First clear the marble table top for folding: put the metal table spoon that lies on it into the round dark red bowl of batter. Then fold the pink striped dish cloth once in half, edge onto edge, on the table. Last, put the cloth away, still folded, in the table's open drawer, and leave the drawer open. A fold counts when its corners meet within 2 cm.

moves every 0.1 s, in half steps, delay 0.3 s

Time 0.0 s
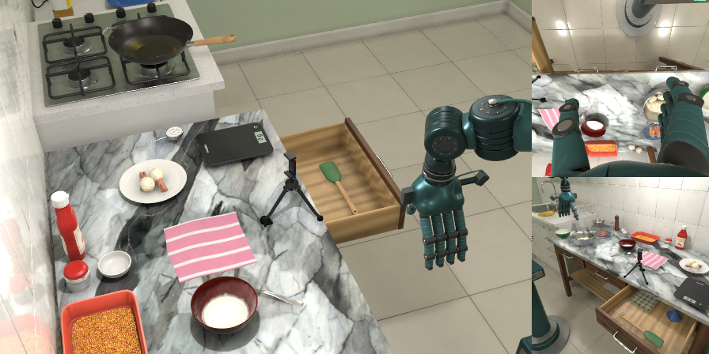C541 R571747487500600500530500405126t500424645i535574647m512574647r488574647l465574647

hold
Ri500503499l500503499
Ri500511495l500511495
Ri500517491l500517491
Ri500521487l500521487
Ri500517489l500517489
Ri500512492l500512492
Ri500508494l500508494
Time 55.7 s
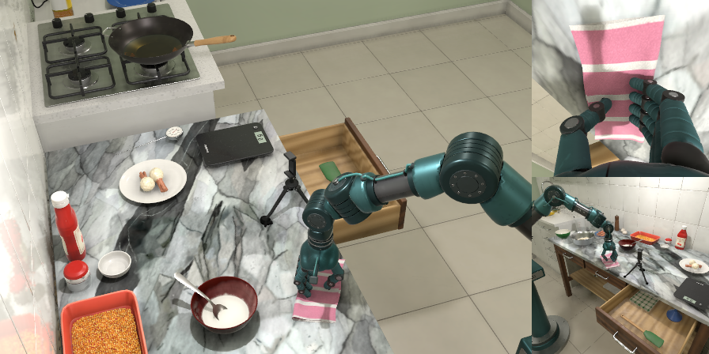C541 R521827523499600500401499514026t500477644i535521646m512521647r488521647l465522647

R541506513500462500500
R537506510500468500500
R534506510502474499500
R526506508501482497500
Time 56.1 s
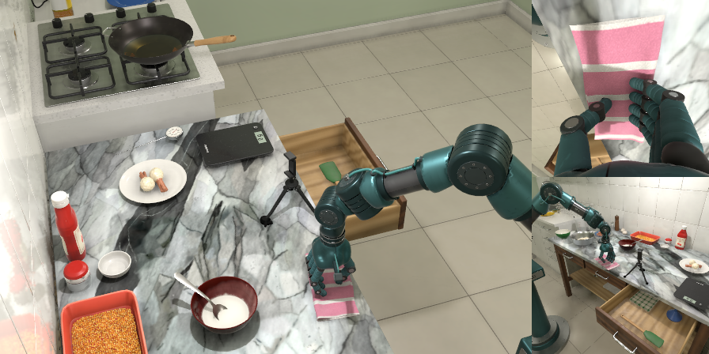C541 R528827525499600500401499486026t500477644i535521646m512521647r488521646l465522647

R520506506499488498500
hold
R507506503500498500500
Rr500501500
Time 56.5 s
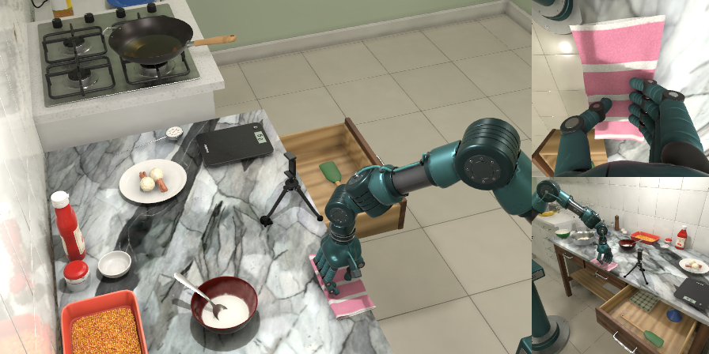C541 R534827527500600500405500469025t500477644i535521646m512521647r488521646l465521647

Rt500497501
hold
R503506501l500499501
R505506501
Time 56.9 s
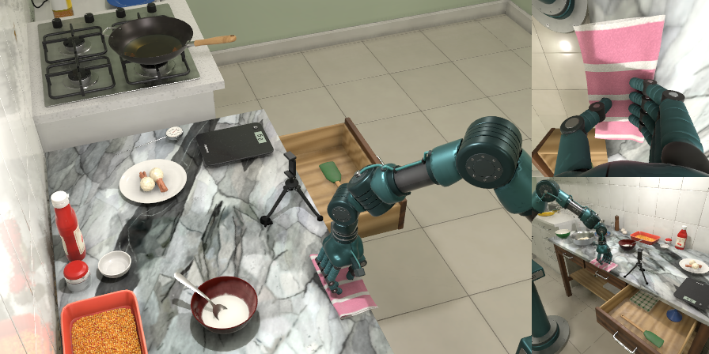C541 R535827528500600500405500468026t500477644i535521646m512521647r488521646l465521647

R507504500m500499500r500500501
R508500502m500500499
R508492502499506498500t500496501i500501500m500501500r500501500l500501500
R509480499499512498500t500498501i500500501m500501500r500500499l500500499
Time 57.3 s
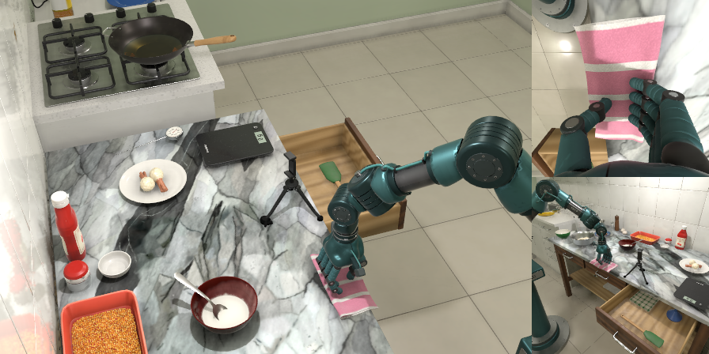C541 R535827528499600500405499468026t500477644i535521646m512521647r488521646l465521647

R512474493501534497500t500498500i500503500m500503500r500502499l500503499
R519478486501564495500t500501499i500501500m500500501r500500499l500501499
R524484478500588493500t500498499i500503499m500503500r500504500l500504500
R526488473499598494500i500503500m500503500
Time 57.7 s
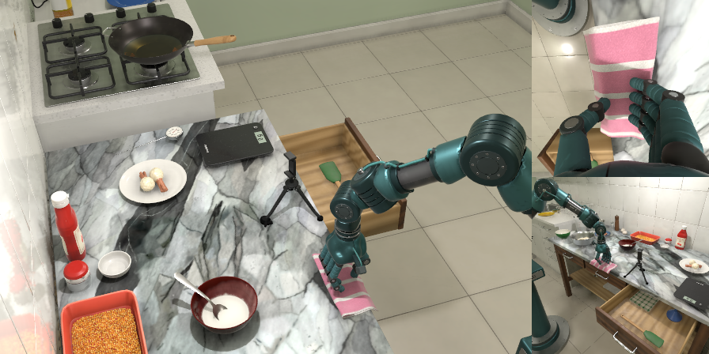C541 R537824527501600500402501478029t500474645i535522647m512522646r488521646l465521647

R523492472497602495500
R518492475496604493500t500497500i500503500m500504500r500503500l500503500
R516492476494606494500m500502500
R511492479491604494500t500496500i500504500m500503500r500504500l500504500
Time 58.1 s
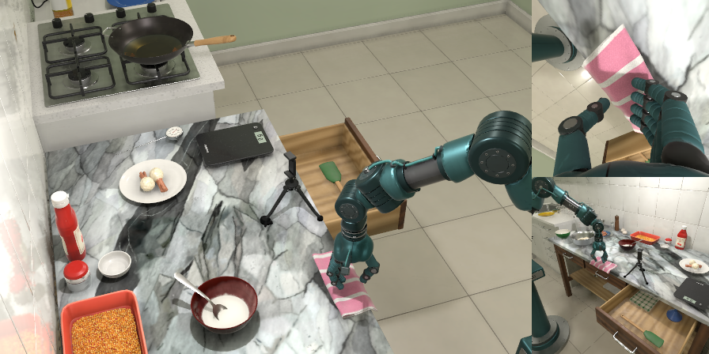C541 R542821523504600498406504534033t500473644i535524646m512524647r488524646l465524646

R508492486490602495500t500498500i500501500m500501500r500501500l500502500
R504496500481602493500t500496500i500503500m500503500r500503500l500503500
R506498513474602495500t500498500i500501500m500501500r500501500l500501500
R507502526466604502500t500497500i500503500m500503500r500503500l500503500
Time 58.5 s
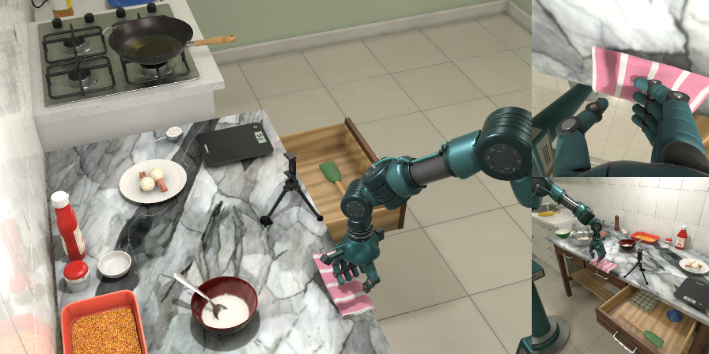C541 R544820518504599490454510588038t500471644i535528646m512527647r488528646l465527647

R507502531465604507500t500499500i500501500m500501500r500501500l500501500
R511502538464606515500t500497500i500503500m500503500r500503500l500503500
R515504540468604520500t500498500i500501500m500501500r500501500l500501500
R517508539472596527500t500497500i500503500m500503500r500503500l500503500
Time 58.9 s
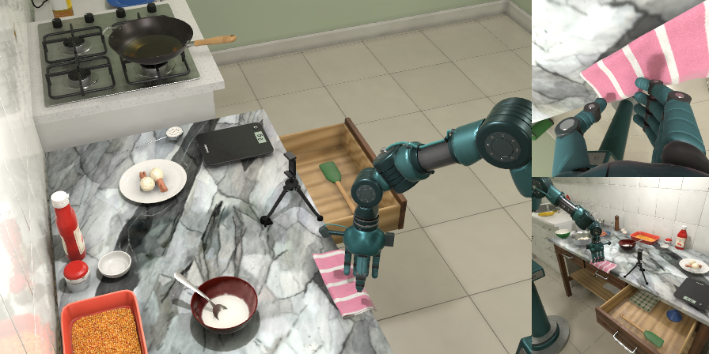C541 R545819521492596473523528593043t500469644i535530646m512529647r488530646l465530647

R519518535475588532500
R518538526478564537500
R516556518481542538500
R505560511486524534500
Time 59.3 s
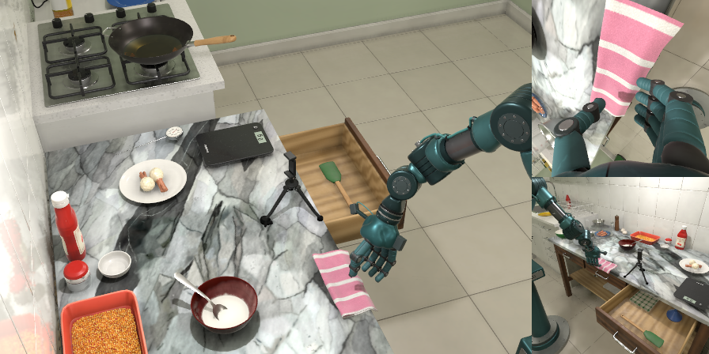C541 R547820528457585470569552550046t500467644i535532646m512532647r488532646l465532647

R495548503492516529500t500499500
R482528494496510516500
R471512492
R470502490499500503500
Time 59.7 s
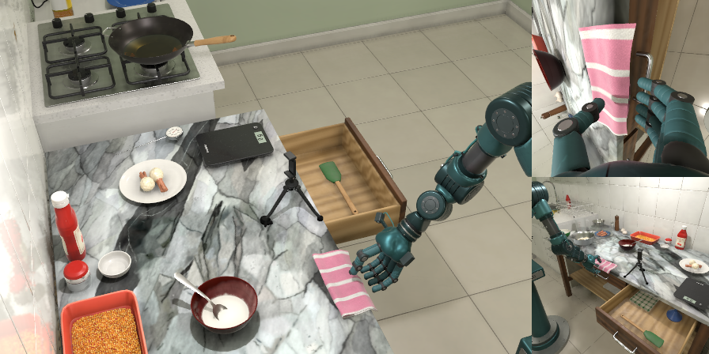C541 R549830532431568476564573523049t500466644i535533646m512533647r488533646l465533647

R477502493
hold
hold
R500500500
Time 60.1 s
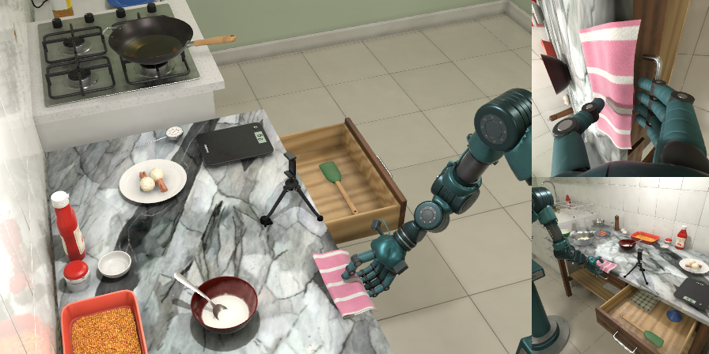C541 R544833530427564477561577520049t500465644i535533646m512533647r488533646l465533647

hold
Rt500501500i500499500m500499500r500499500l500499500
R500496500t500503500
R500490500t500501500
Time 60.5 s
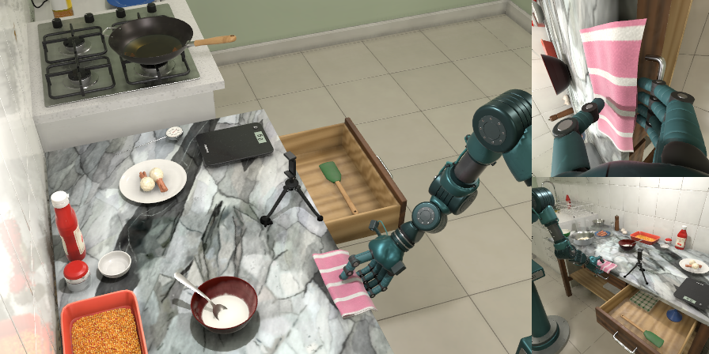C541 R543833530427564477561577520049t500465644i535533646m512533647r488533646l465533647

R502482499t500503500i500497500m500497500r500496500l500496500
R502478499499500498500i500499500m500499500r500499500l500499500
R501476502t500501500
R501476502t500504500i500497500m500497500r500497500l500497500
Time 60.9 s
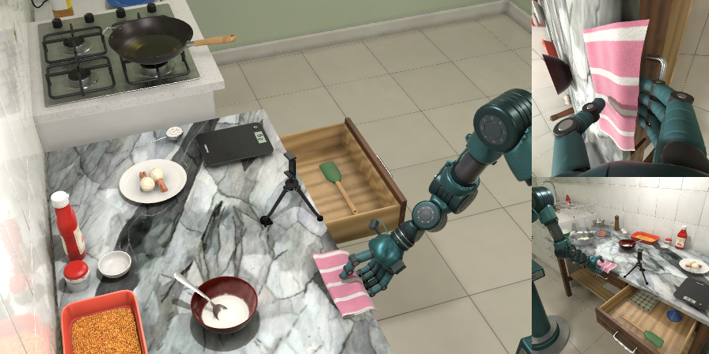C541 R543831530427564477561577520047t500467644i535532646m512532647r488532646l465532647

R503480501t500505500i500495500m500495500r500496500l500495500
R503482501t500505500i500494500r500495500
R503486501t500505500i500495500m500495500r500496500l500495500
R504488502t500505500i500495500m500495500r500495500l500495500
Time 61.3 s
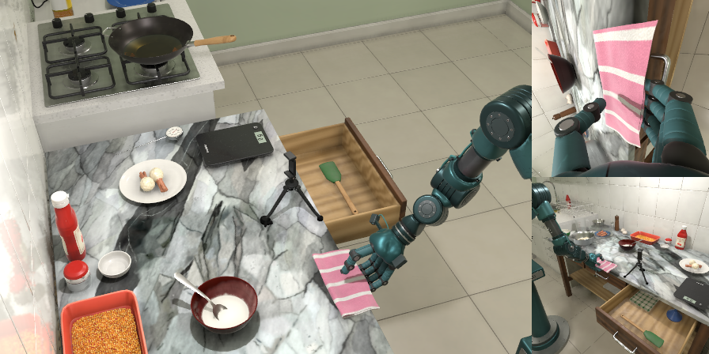C541 R543827530427564477561576520043t500468644i535530646m512530647r488530646l465530647

Rt500505500i500495500m500495500l500495500
R503498501t500505500i500495500m500495500r500495500l500495500
R503502501t500505500i500495500m500495500l500495500
Rt500506500i500495500m500495500r500495500l500495500
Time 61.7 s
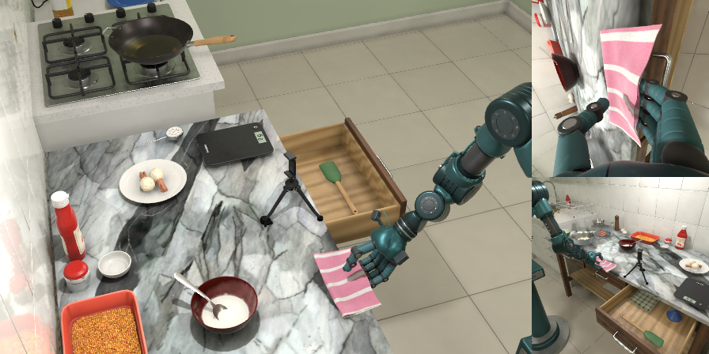C541 R544824530427564477561576520032t500474644i535524646m512524647r488524646l465524647

R503504501i500495500m500495500l500495500
R503504501t500505500i500495500m500495500r500496500l500495500
Rt500505500i500495500m500495500r500496500l500495500
R501502502t500505500i500495500m500495500r500496500l500495500
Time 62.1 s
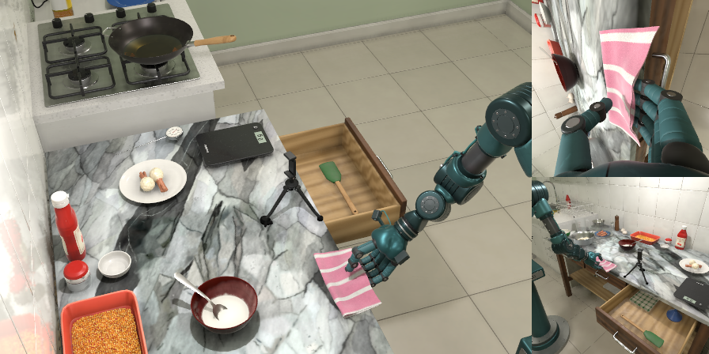C541 R544824530427564477561576520022t500479644i535518647m512518647r488519646l465518647

Rt500505500i500495500m500495500r500496500l500495500
R503502501t500505500i500495500m500495500r500496500l500495500
Rt500505500i500495500m500495500r500496500l500495500
Rt500505500i500495500m500495500r500496500l500495500
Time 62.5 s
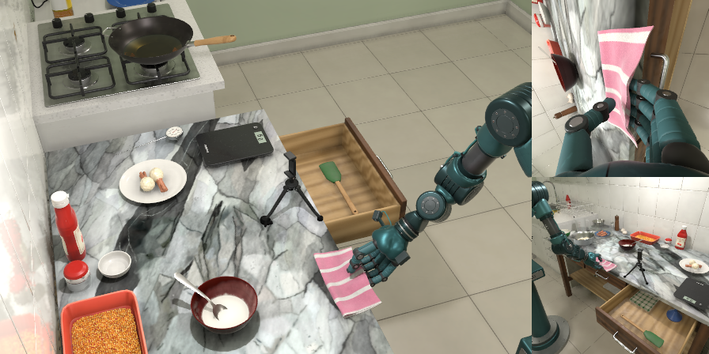C541 R545825531427564477561576520012t500483644i535512647m512513647r488515646l465512647

Rt500505500i500495500m500495500r500496500l500495500
Rt500505500i500495500m500495500r500496500l500495500
Rt500505500i500495500m500494500r500496500l500494500
Rt500505500i500495500r500496501
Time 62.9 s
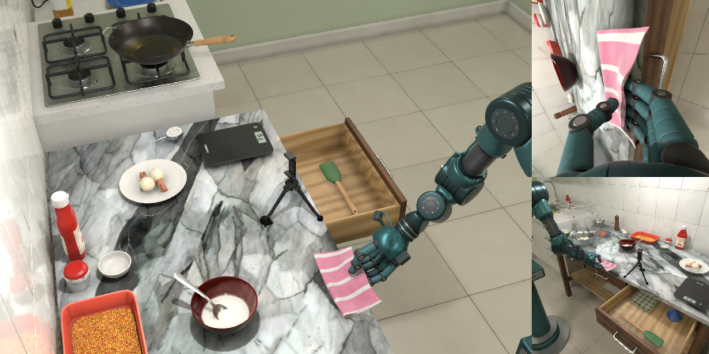C541 R545825531427564477561576520002t500488644i535507647m512507647r488510646l465507647

Rt500506500r500496500
Rt500503499r500495500
hold
Rt500507497i500498499m500493497r500497498l500498499
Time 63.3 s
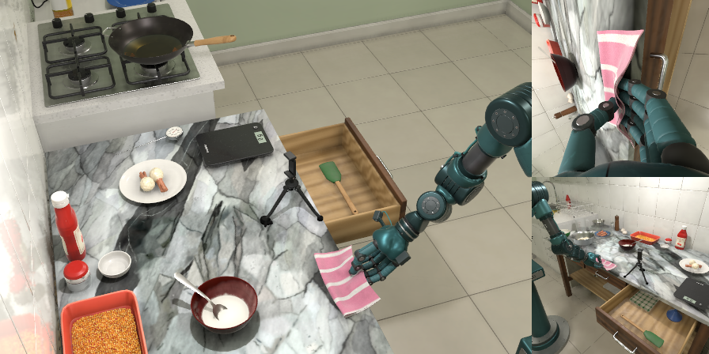C541 R545825531427564477561576520000t500491645i535501647m512505648r488507647l465501647

Rt500510496i500497499m500493497r500496498l500497499
Rt500513494i500497498m500492496l500496498
Rr500495498
hold
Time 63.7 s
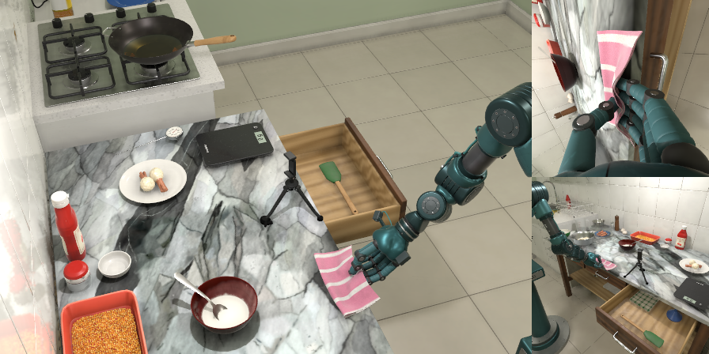C541 R545825531427564477561576520000t500491646i535499646m512505648r488506647l465499646

hold
hold
hold
hold
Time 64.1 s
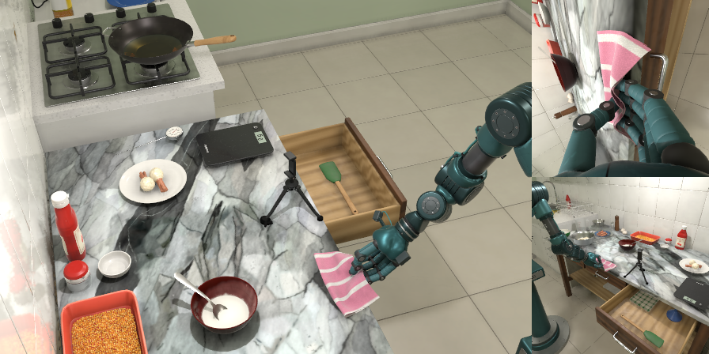C541 R545825531427564477561576520000t500491645i535497645m512505648r488506647l465497645

hold
hold
hold
hold
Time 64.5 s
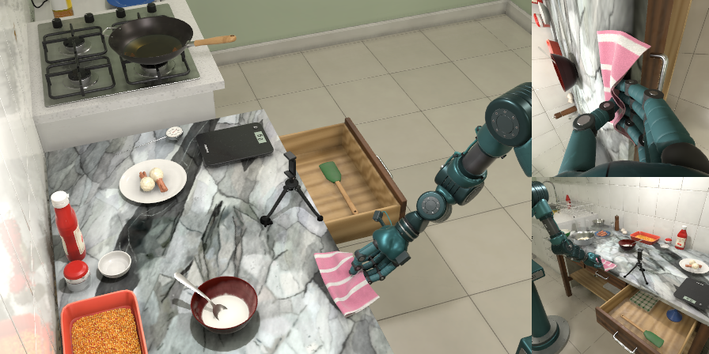C541 R545825531427564477561576520000t500491645i535497645m512505648r488506647l465497645

hold
hold
hold
R500494500501500497500
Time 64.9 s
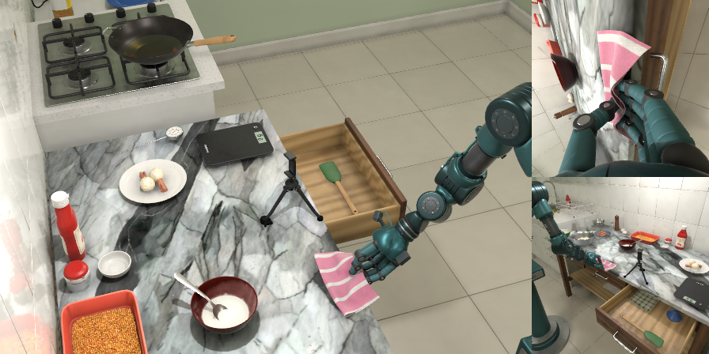C541 R545825531427564477561576520000t500491645i535497645m512505648r488506647l465497645

R500484500501500495500
R498472501504500491500
R498464501504502488500
R499456498505500485500
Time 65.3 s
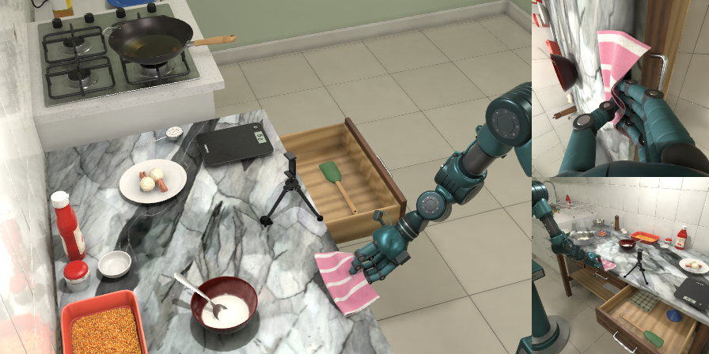C541 R545823531428566477563575520000t500491645i535497645m512505648r488506647l465497645

R500456500504500484500
R505454504506500482500
R509454506507500481500
R511452507506500480500
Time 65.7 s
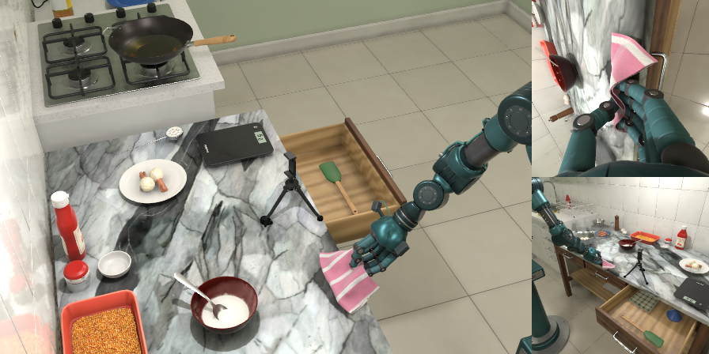C541 R545817530434572479568570522000t500492645i535497645m512505648r488506647l465497645

R511454510506500480500t500511495
R509462506504500484500m500491497
R506474506503500489500
R504488502
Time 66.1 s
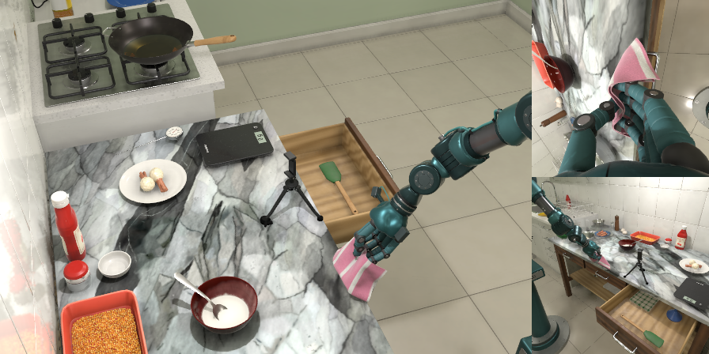C541 R547807532444581482577559524000t500492645i535497645m512505648r488506647l465497645

hold
hold
hold
hold
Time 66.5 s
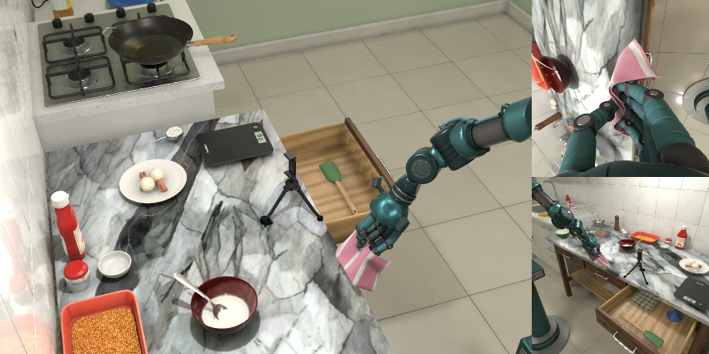C541 R548803533449585484581553525000t500492645i535497645m512505649r488506647l465497645

hold
hold
hold
hold
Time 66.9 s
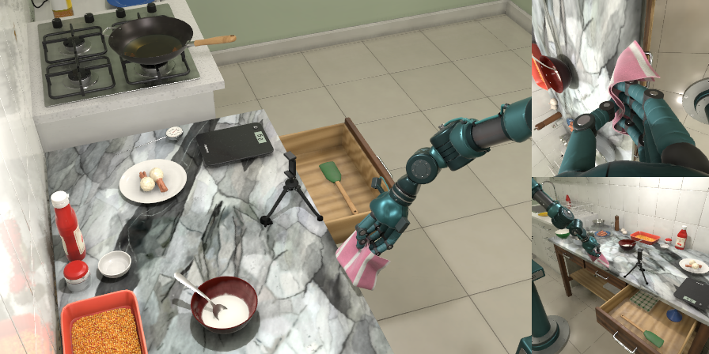C541 R548803533449585484581553525000t500492645i535497645m512505649r488506647l465497645

hold
hold
hold
hold
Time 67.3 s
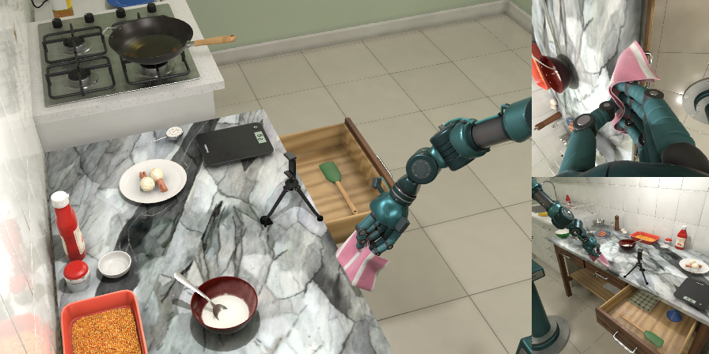C541 R548803533449585484581553525000t500492645i535497645m512505649r488506647l465497645

hold
hold
hold
hold
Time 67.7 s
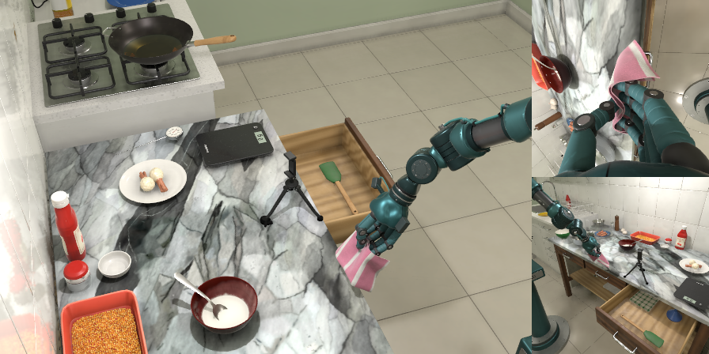C541 R548803533449585484581553525000t500492645i535497645m512505649r488506647l465497645

hold
hold
hold
hold
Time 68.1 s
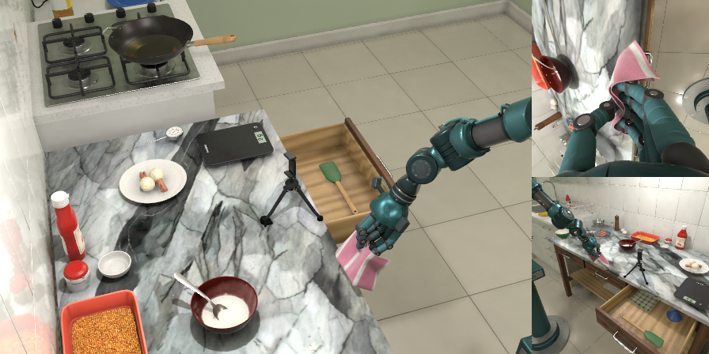C541 R548803533449585484581553525000t500492645i535497645m512505649r488506647l465497645

hold
hold
R502500511502500499500
R506500525
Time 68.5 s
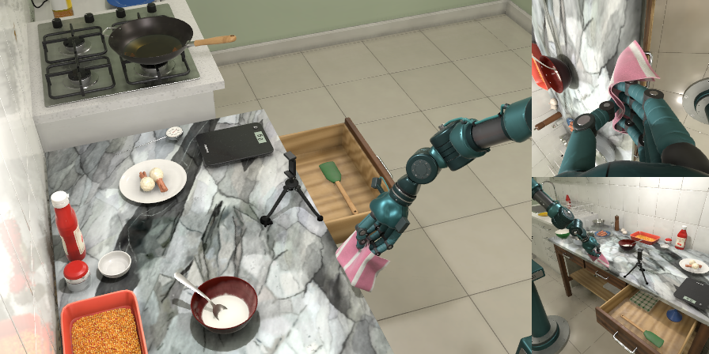C541 R548803533449585484581553525000t500492645i535497645m512505649r488506647l465497645

R513498544
R518498560
R518498571503500501500
R518498576
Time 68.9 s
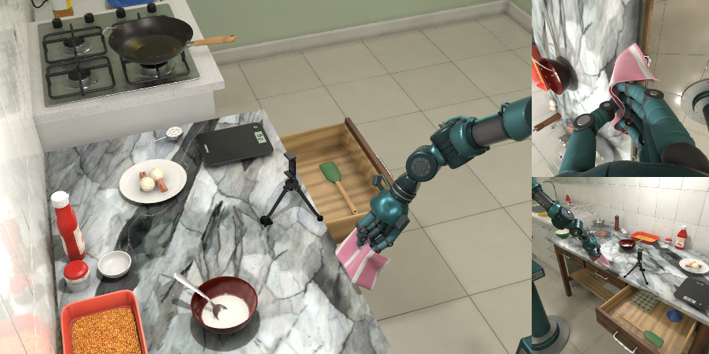C541 R549803536450585484581553526000t500492645i535497645m512505649r488506647l465497645

R509498581503500501500
R501500586504500502500
R488504592505500501500
R479504600505500501500
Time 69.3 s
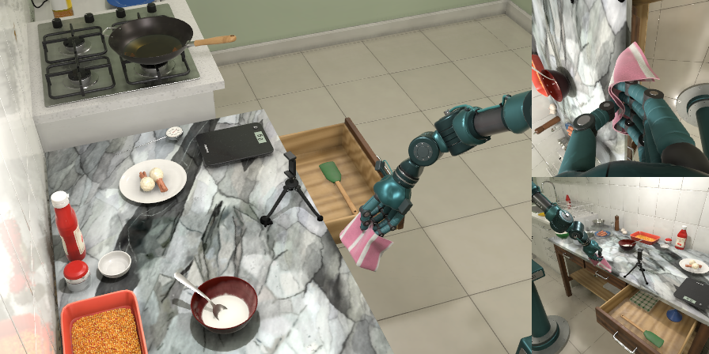C541 R552802551449585485581553526000t500492645i535497645m512505649r488506647l465497645

R474504603505500501500
R475504602507500503500
R474504603507502503500
R472506601507502503500
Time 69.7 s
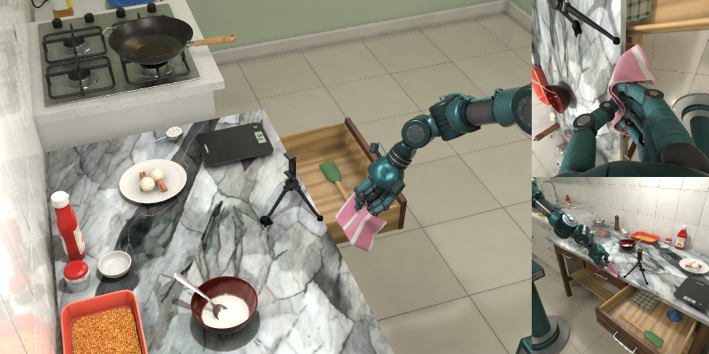C541 R549803572449585488580552529000t500492645i535497645m512505649r488506647l465497645

R473506598507500503500
R475506602508500502500
R474504603507500503500
R471506599507500503500
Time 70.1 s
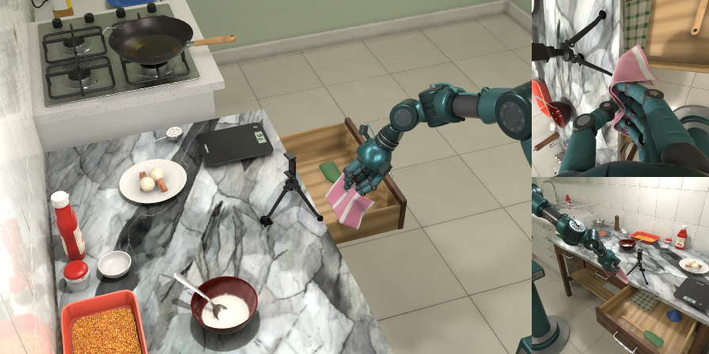C541 R544804591448585491580552530000t500492645i535497645m512505649r488506647l465497645

R474514593507500503500
R474522584507502503500
R476540573507502503500
R478556556507500503500
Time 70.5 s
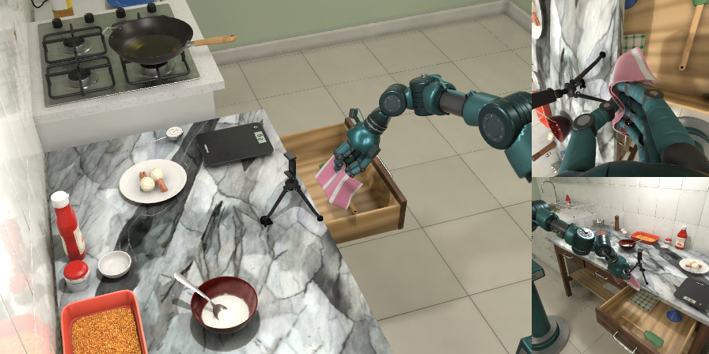C541 R539805611447584495579552533000t500492645i535497645m512505649r488506647l465497645

R480566540
R482568528504500502500
R484566512
R483566503
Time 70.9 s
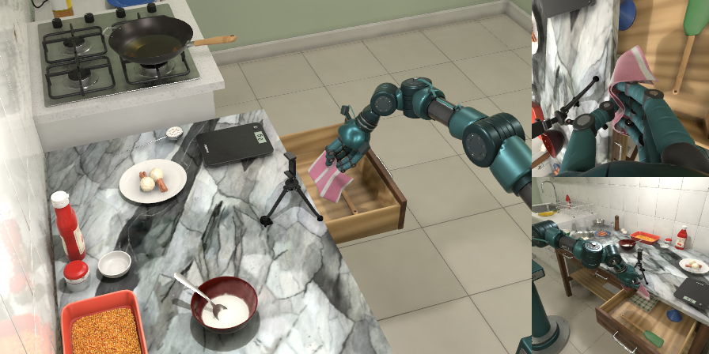C541 R534814625446584498578551535000t500492645i535497645m512505649r488506647l465497645

R483566499
R481566495
R480560494
R484560493499502498500
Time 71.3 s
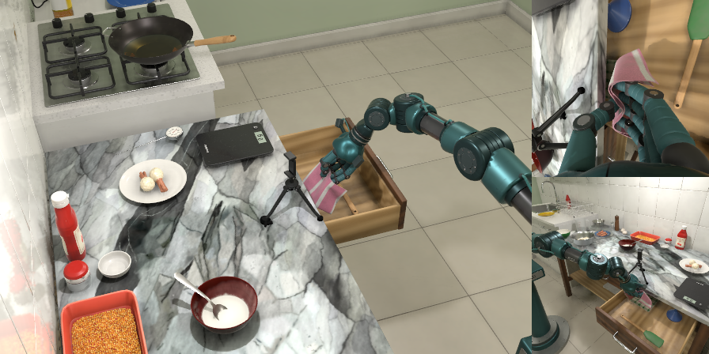C541 R531828627445584499578552536000t500492645i535497645m512505649r488506647l465497645

R497552499499502498500
R513548506498500497500
R528540511497500495500
R536538513498502492500
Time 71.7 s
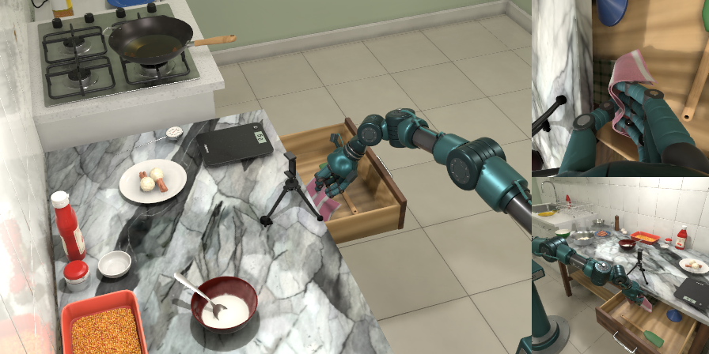C541 R527840626446584499579551535000t500492645i535497645m512505649r488506647l465497645

R539530514498502492500
R538524512498500492500
R530518510
R518510506501500497500
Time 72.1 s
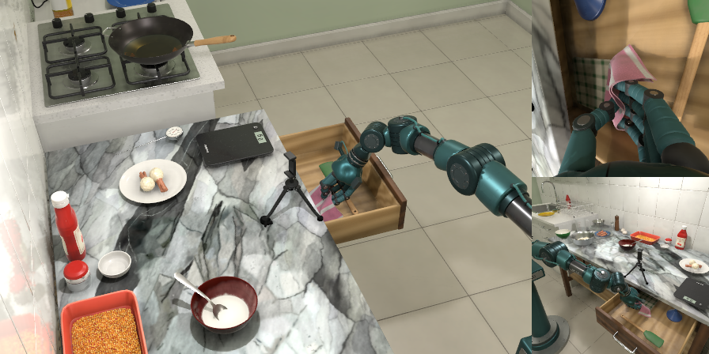C541 R533848628449586498581549534000t500492645i535497645m512505649r488506647l465497645

hold
R503500501499502498500
hold
hold
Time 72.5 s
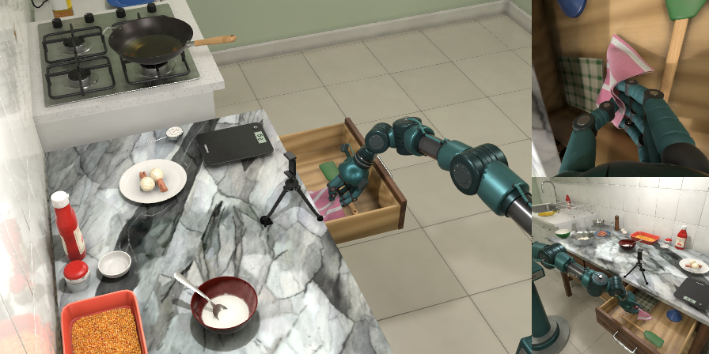C541 R539852630452588497582546533000t500492645i535497645m512505649r488506647l465497645

hold
hold
hold
hold
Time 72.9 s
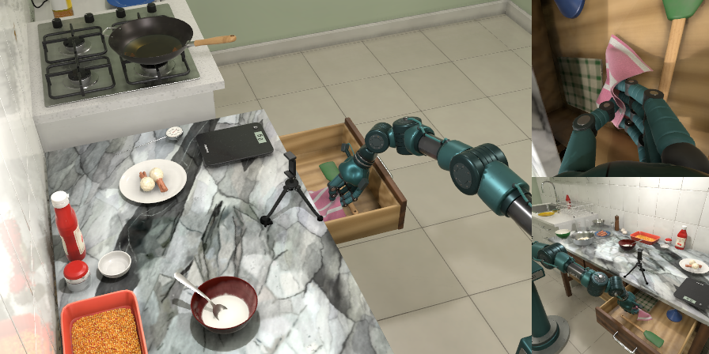C541 R539852630452588497583546532000t500492645i535497645m512505649r488506647l465497645

hold
hold
hold
hold
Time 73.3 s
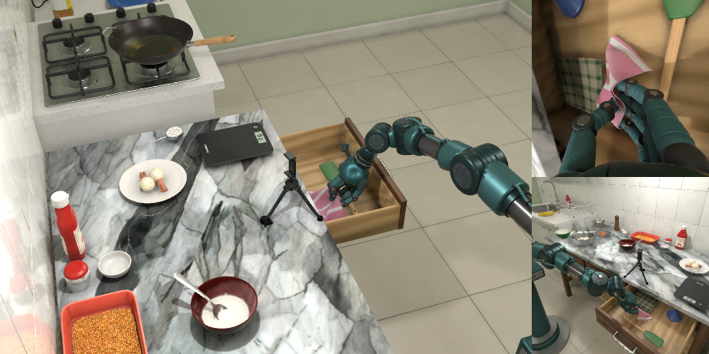C541 R539852630452588497583546532000t500492645i535497645m512505649r488506647l465497645

hold
hold
hold
hold
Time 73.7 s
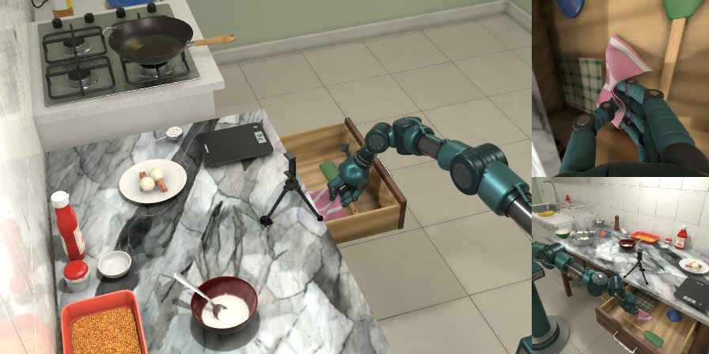C541 R539852630452588497583546532000t500492645i535497645m512505649r488506647l465497645

hold
hold
hold
hold
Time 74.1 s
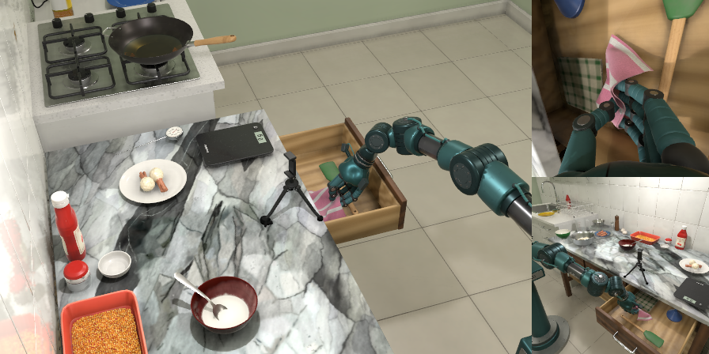C541 R539852630452588497583546532000t500492645i535497645m512505649r488506647l465497645

hold
hold
hold
hold
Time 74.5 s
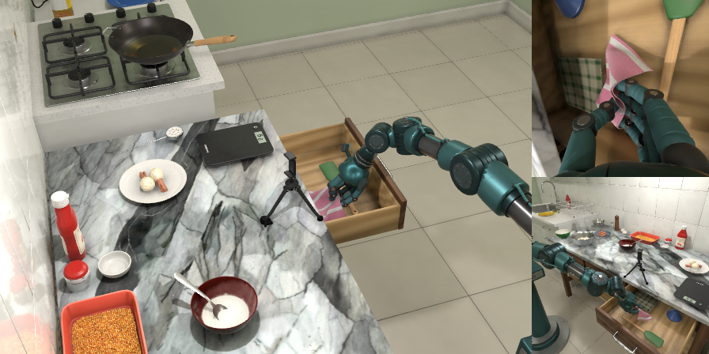C541 R539852630452588497583546532000t500492645i535497645m512505649r488506647l465497645

hold
hold
hold
hold
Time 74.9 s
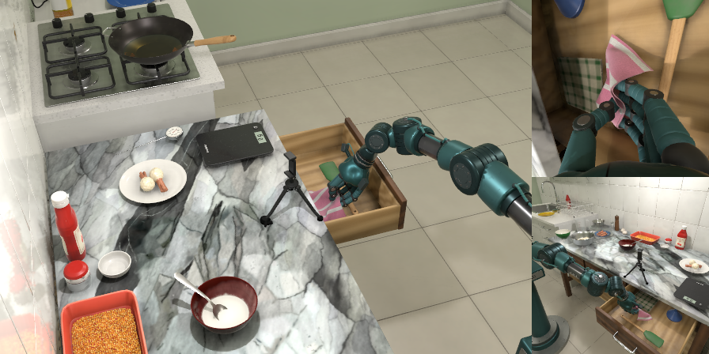C541 R539852630452588497583546532000t500492645i535497645m512505649r488506647l465497645

hold
hold
hold
hold
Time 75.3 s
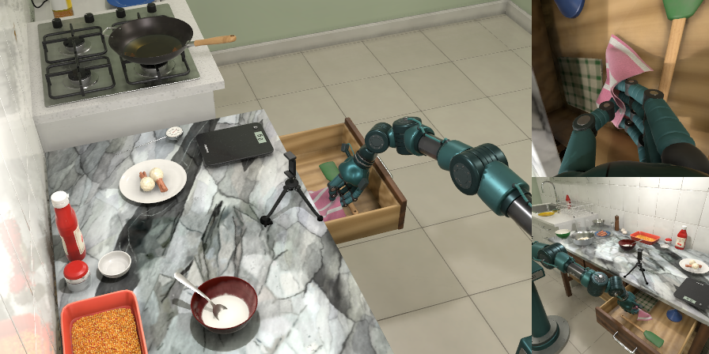C541 R539852630452588497583546532000t500492645i535497645m512505649r488506647l465497645

hold
hold
hold
hold
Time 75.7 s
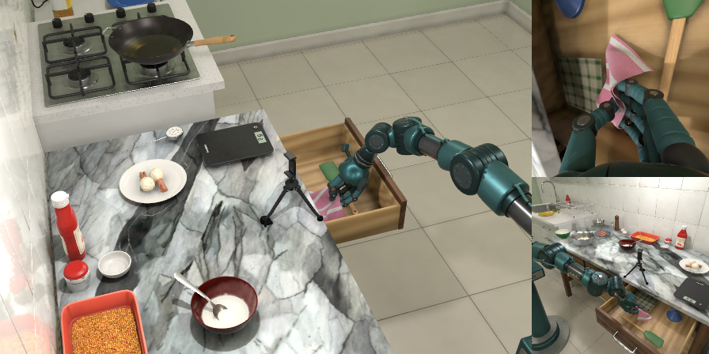C541 R539852630452588497583546532000t500492645i535497645m512505649r488506647l465497645

hold
hold
hold
hold
